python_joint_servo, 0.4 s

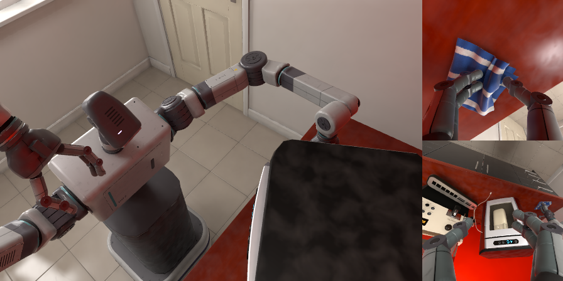R joints 167 46 -63 108 135 -115 -24, 340 -160 1362, 47 17 -87, -34 94 0, 69, tips 0 -44 146, 12 43 146, -12 43 147. L joints 133 72 -108 85 -84 97 -126, 590 465 938, 1 1 -100, -74 -67 -2, 35, tips 0 27 145, 12 -25 146, -12 -26 146. Torso joints 128. Camera 763 -191 1868, -46 42 -78, 75 65 -9
right.servo_j([2.917, 0.795, -1.107, 1.877, 2.358, -2.007, -0.427])
right.gripper.move(0.069)
right.move_thumb(0.000, -0.044, 0.146)
right.move_index(0.012, 0.043, 0.146)
right.move_middle(-0.012, 0.043, 0.147)
left.servo_j([2.326, 1.259, -1.889, 1.486, -1.460, 1.691, -2.197])
left.gripper.move(0.035)
left.move_thumb(0.000, 0.027, 0.145)
left.move_index(0.012, -0.025, 0.146)
left.move_middle(-0.012, -0.026, 0.146)
torso.move(0.128)

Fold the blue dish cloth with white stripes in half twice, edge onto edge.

left.servo_j([2.307, 1.258, -1.892, 1.485, -1.463, 1.669, -2.200])
left.move_thumb(0.000, 0.026, 0.146)
